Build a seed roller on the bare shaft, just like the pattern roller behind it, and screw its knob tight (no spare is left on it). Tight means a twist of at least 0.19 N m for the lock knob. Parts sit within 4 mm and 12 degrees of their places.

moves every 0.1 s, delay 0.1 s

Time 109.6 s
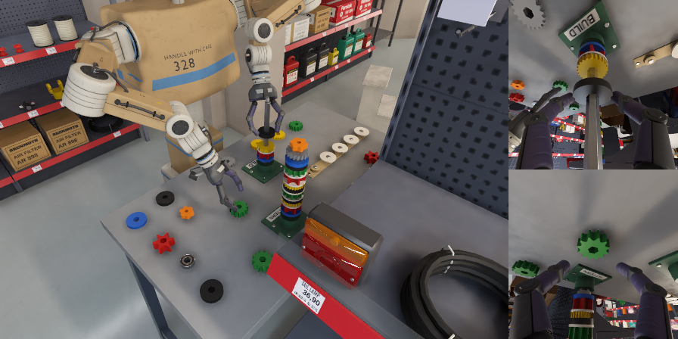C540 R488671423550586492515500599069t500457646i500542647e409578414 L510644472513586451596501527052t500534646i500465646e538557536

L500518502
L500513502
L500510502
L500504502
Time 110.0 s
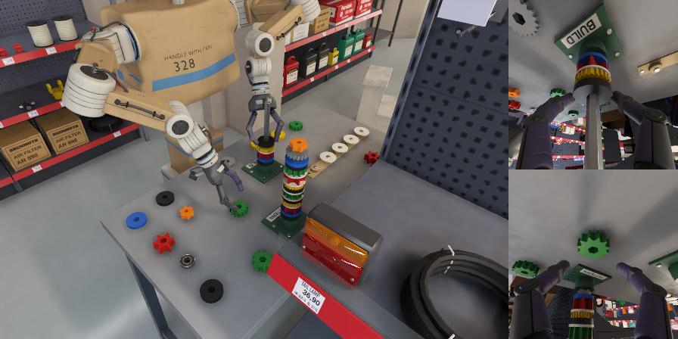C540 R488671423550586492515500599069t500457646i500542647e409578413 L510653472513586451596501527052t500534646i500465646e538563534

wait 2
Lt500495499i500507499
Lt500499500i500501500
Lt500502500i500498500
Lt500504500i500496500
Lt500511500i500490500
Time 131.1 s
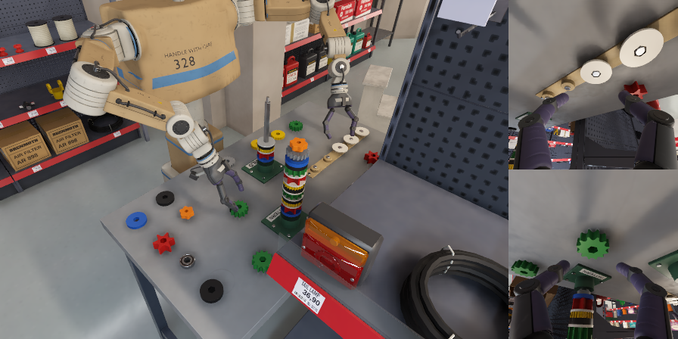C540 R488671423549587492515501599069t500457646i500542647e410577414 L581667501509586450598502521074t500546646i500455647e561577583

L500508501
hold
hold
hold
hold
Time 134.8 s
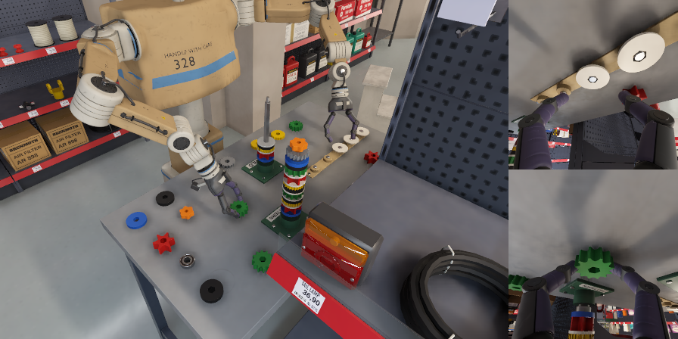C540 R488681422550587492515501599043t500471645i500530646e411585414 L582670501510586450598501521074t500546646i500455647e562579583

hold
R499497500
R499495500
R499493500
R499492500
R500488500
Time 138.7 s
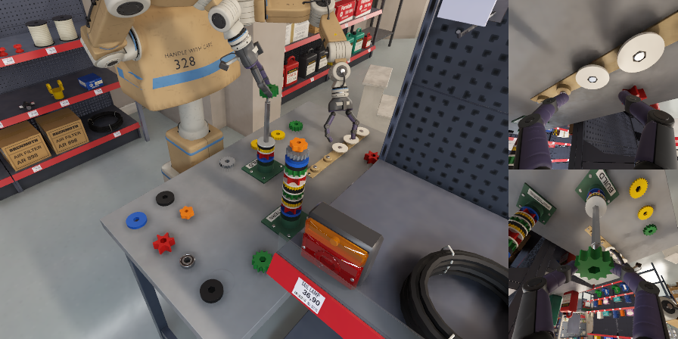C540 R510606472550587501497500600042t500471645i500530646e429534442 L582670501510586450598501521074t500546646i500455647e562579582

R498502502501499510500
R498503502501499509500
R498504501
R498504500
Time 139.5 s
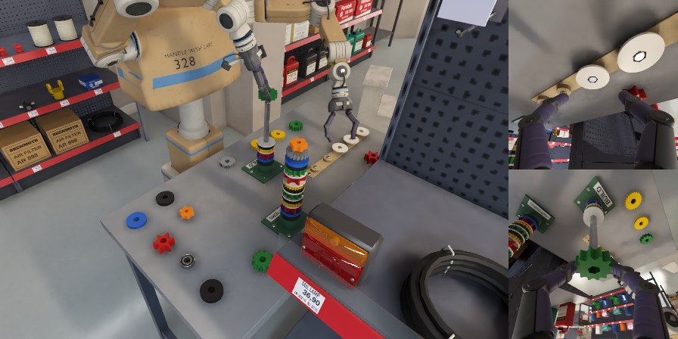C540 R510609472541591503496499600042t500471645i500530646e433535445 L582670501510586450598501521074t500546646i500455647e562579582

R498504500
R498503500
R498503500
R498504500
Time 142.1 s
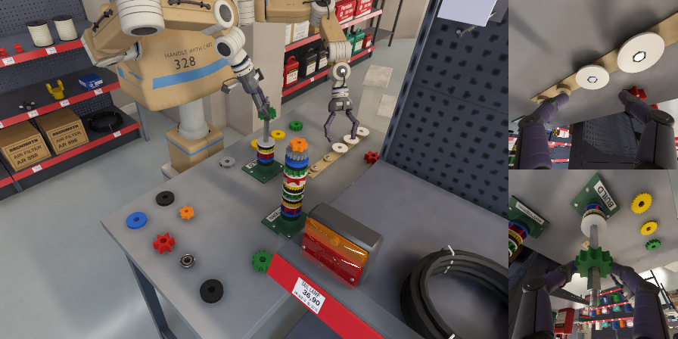C540 R510627472545589503496499600042t500471645i500530646e437545439 L582670501510586450598501521074t500546646i500455647e562579582

R497527499
R498527499
R499526500
R498524500
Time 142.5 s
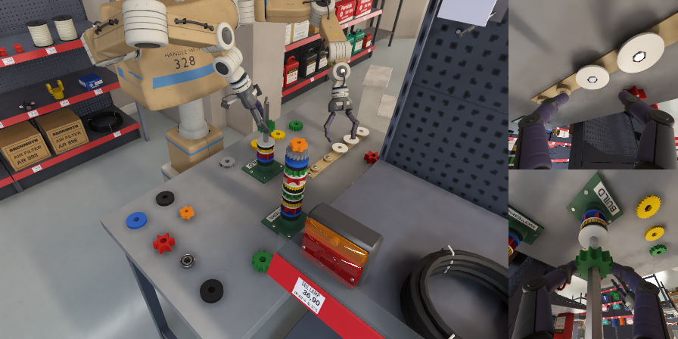C540 R510638472548588504496498600042t500471645i500530646e439552437 L582670502510586450598501521074t500546646i500455647e562579582

R498520500
R498515500
R498510500
R498505500
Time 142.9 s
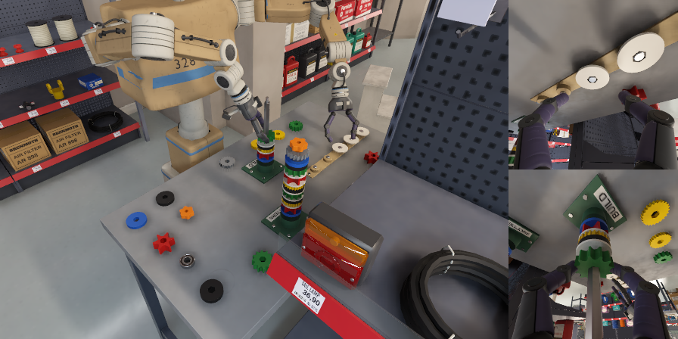C540 R510647472548588504496498600042t500471645i500530646e442559436 L582670501510586450598501521074t500546646i500455647e562579582

R498501500
hold
hold
Rt500508499i500487497
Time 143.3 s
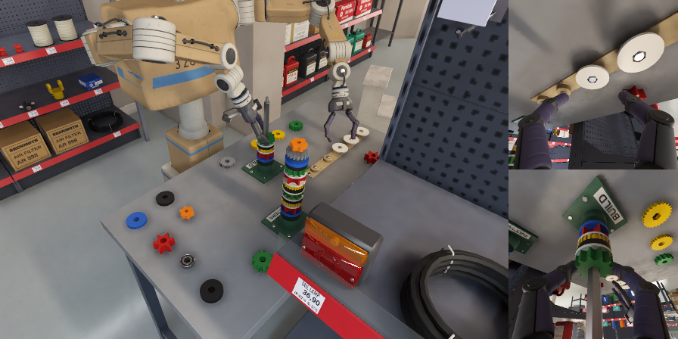C540 R510649472548588504496498600042t500471645i500530646e442560436 L582670502510586450598501521074t500546646i500455647e562579582

Rt500503499i500496499
Rt500499500i500501500
Rt500497500i500503500
Rt500495500i500505500
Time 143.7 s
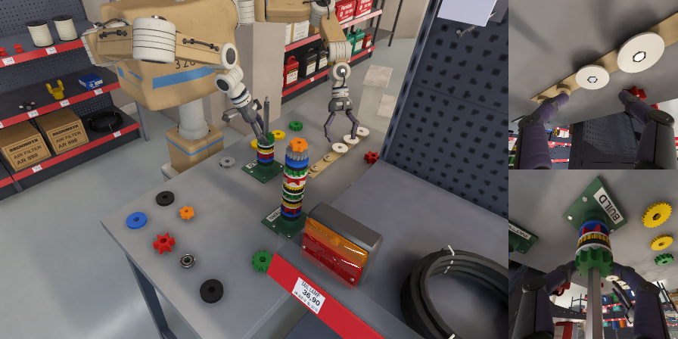C540 R510649472547588504496498600043t500471645i500531646e442560436 L582670501510586450598501521074t500546646i500455647e562579582

Rt500484500i500515500
Rt500484500i500516500
Rt500490500i500511500
Ri500502500
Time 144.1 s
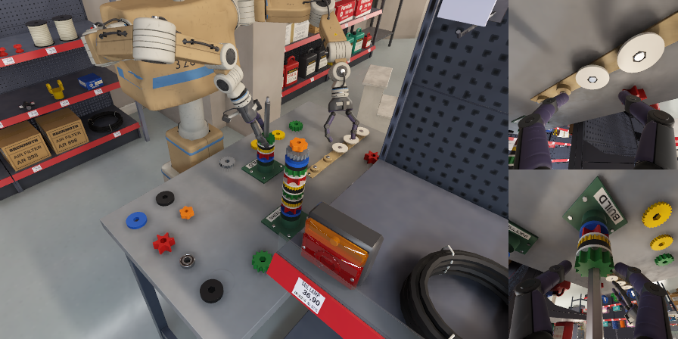C540 R509649472547588504496498600070t500457646i500543647e442560436 L582670501510586450598501521074t500546646i500455647e562579582

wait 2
Rt500501501
hold
R494497500
R489494500
R483490499
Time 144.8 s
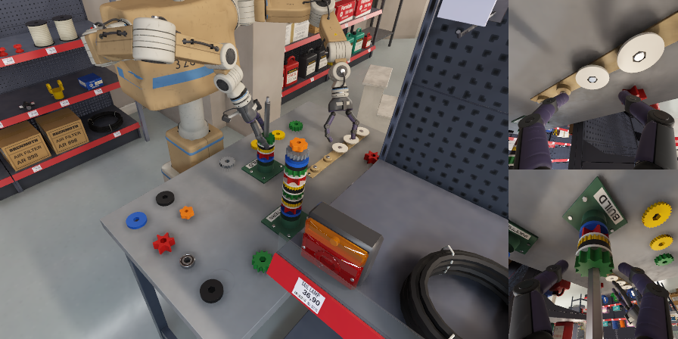C540 R509649472548588504496498600074t500455646i500546647e442560436 L582670501510586450598501521074t500546646i500455647e562579582

R479488499
R477486499
R477486498e486486495
R478487498
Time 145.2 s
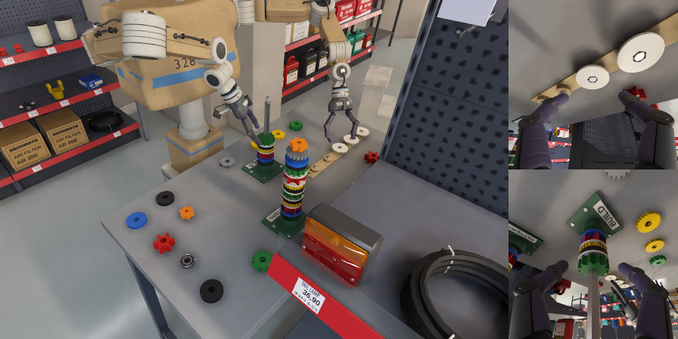C540 R502645472548588504496498600074t500455646i500546647e437556433 L582670501510586450598501521074t500546646i500455647e562579582

R479488499
R486491499
hold
hold
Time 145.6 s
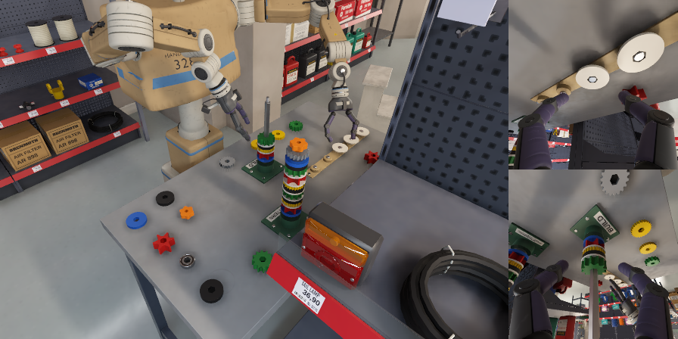C540 R494641471548588504496498600074t500455646i500546647e432551432 L582669502510586450598501521074t500546646i500455647e562579583

hold
hold
hold
R490501496
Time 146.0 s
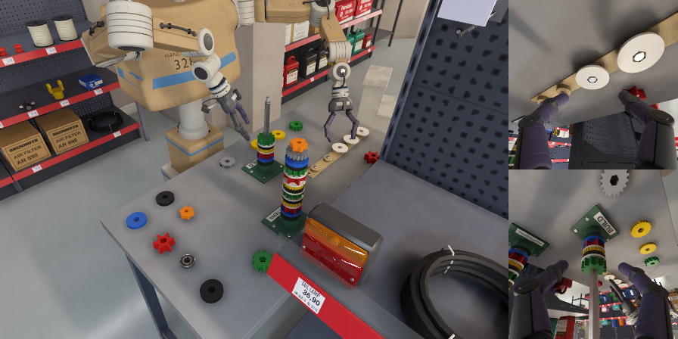C540 R494641471548588504496498600074t500455646i500546647e432551432 L582670501510586450598501521074t500546646i500455647e562579582

R482505492
R473509486
R468511482
R462513480500498500500
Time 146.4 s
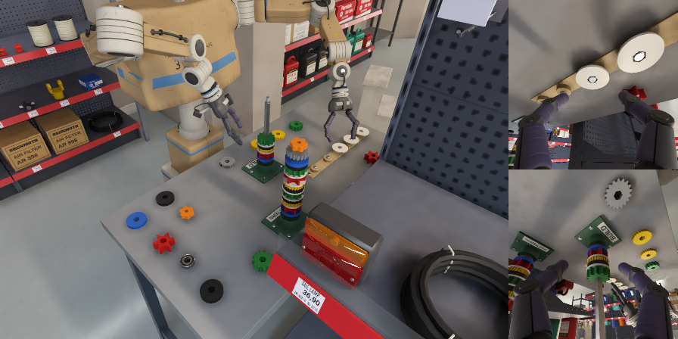C540 R487643467548588504496498600074t500455646i500546647e428553428 L582670501510586450598501521074t500546646i500455647e562579582

R459514478499497499500
R457515477499497499500e452520475
R458515476500497500500
R459515477500497500500
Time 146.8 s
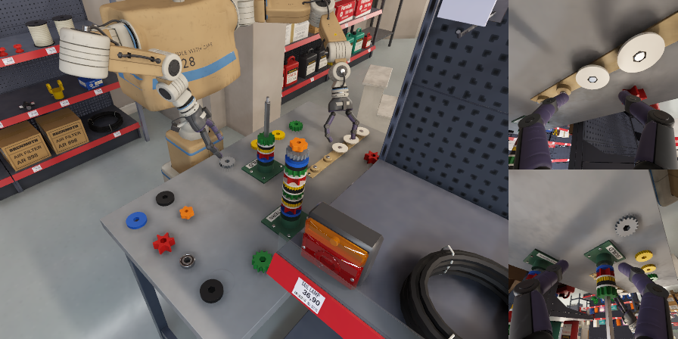C540 R470650458549587505492499600074t500455646i500546647e411560417 L582670501510586450598501521074t500546646i500455647e562579583

R459515477500497500500
R458516476500497499500
R458516476500496499500
R458515477
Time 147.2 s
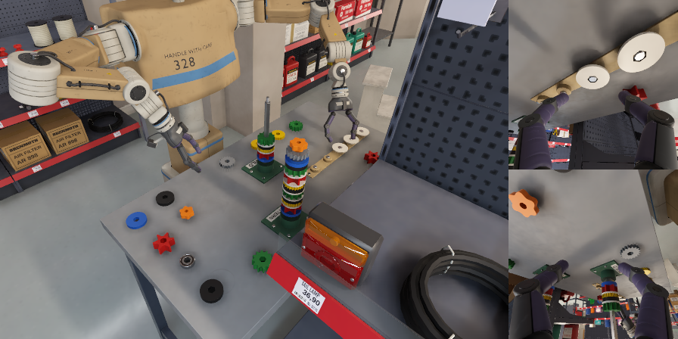C540 R454656448549587508487498599074t500455646i500546647e383571412 L582669501510586450598501521074t500546646i500455647e562579583

R459514477499497500500
R460515477499497500500
R462516479
R467515482500499500500
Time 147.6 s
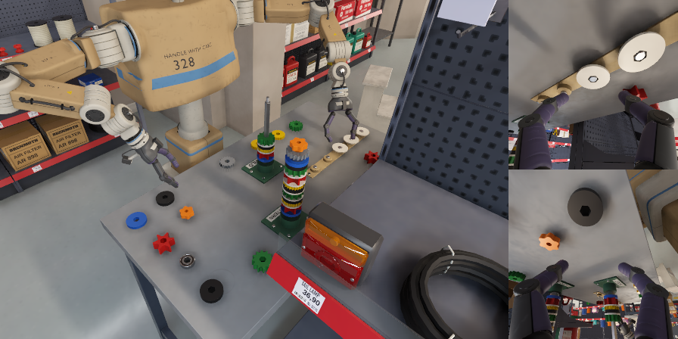C540 R437663439549586509483499599074t500455646i500546647e355581420 L582669501510586450598501521074t500546646i500455647e562580582

R472515485500499500500
R484515491
R493515496
R499509500
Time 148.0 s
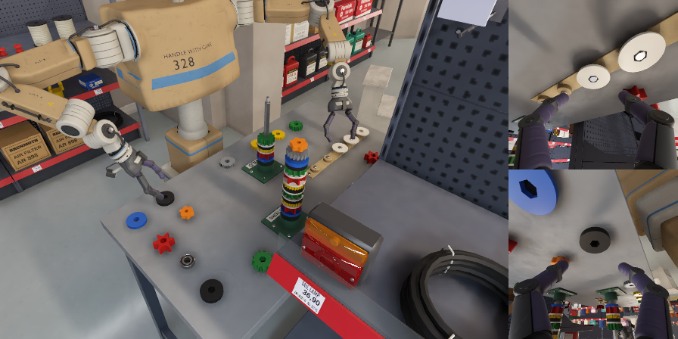C540 R428670433549586510482499598074t500455646i500546647e343584429 L582669501510586450598501521074t500546646i500455647e562580582

R499502501
hold
hold
hold
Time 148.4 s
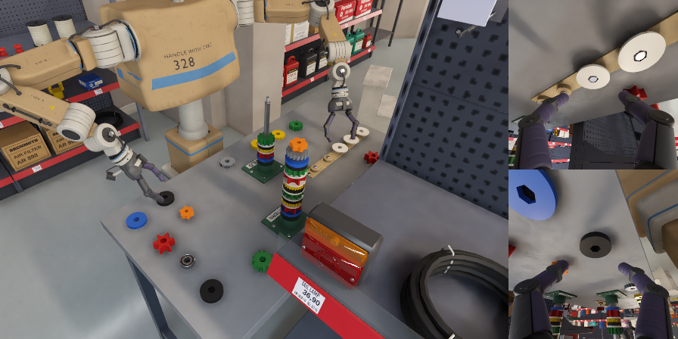C540 R428671433549586510482499598074t500455646i500546647e344585428 L582669501510586450598501521074t500546646i500455647e562580582

hold
R501498501
R502498502
hold
hold
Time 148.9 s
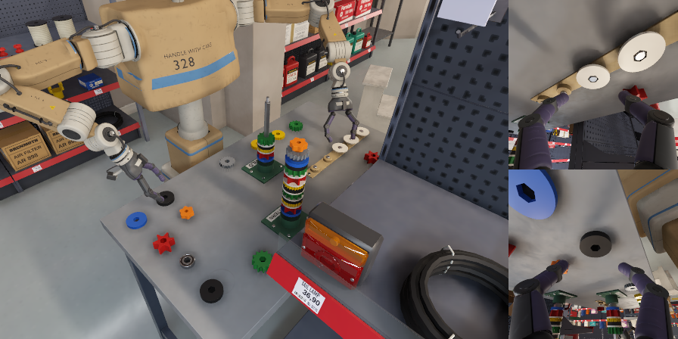C540 R428671433549586510482499598074t500455646i500546647e344584428 L582669501510586450598501521074t500546646i500455647e562580582

hold
L500505499
L500511498
L499516497
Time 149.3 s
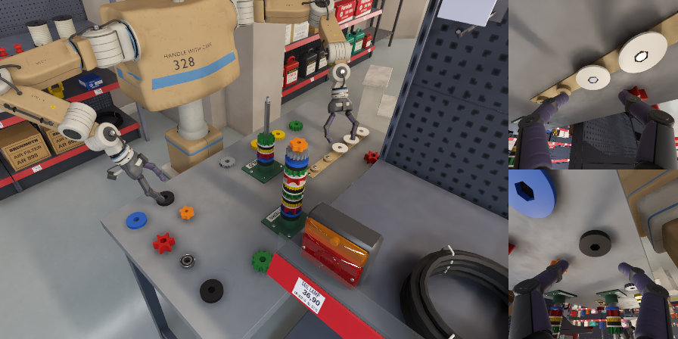C540 R428671433549586510482499598074t500455646i500546647e344584428 L582671501510586450598501521074t500546646i500455647e562580582

L499518497
L499517499
L499514501
L499507502
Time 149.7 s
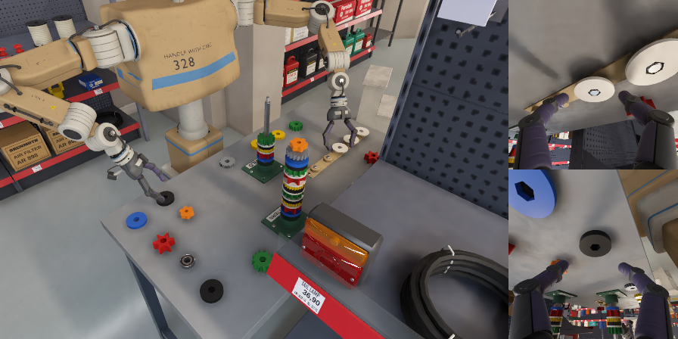C540 R428671433549586510482499598074t500455646i500546647e344584428 L582679500510586450598501521074t500546646i500455647e561585579

hold
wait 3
R500499501 L500499501
L501499501
hold
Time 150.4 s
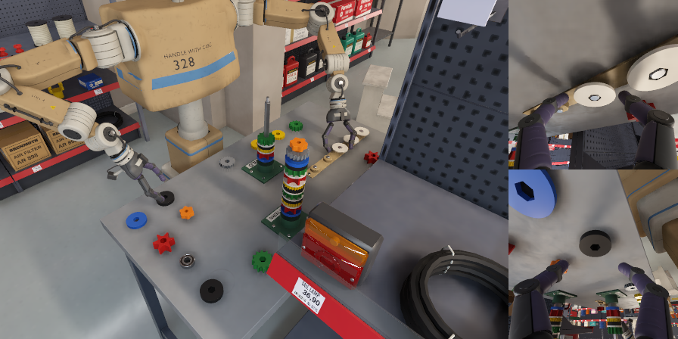C540 R428671433549586510482499598074t500455646i500546647e344584428 L582680500510586450598501521074t500546646i500455647e561586578

hold
hold
L499498503
L499498505
hold
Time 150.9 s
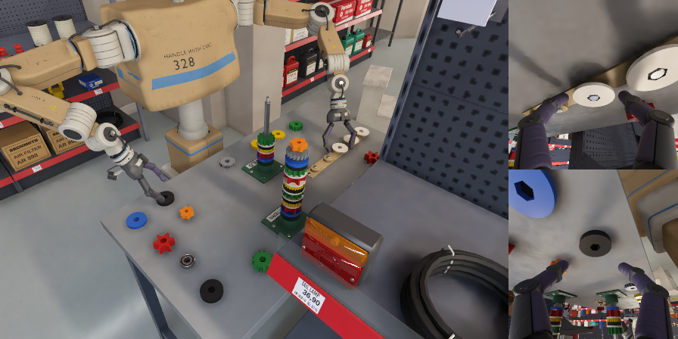C540 R428671433549586510482499598074t500455646i500546647e344584428 L582680500510586450598501521074t500546646i500455647e561586579

hold
L499498501
hold
Lt500494500i500506500
Lt500487500i500512500
Li500512500
